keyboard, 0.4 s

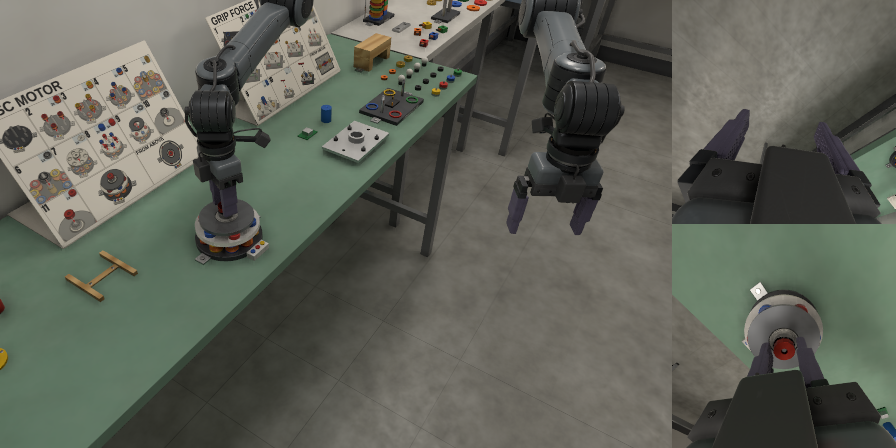R -204 694 863, 0 100 0, -57 0 82, 36. L 354 570 674, 0 100 0, -100 0 0, 94. Base. Camera 788, 2 65 76, 100 -3 0

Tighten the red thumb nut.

R> r2 s1 z6
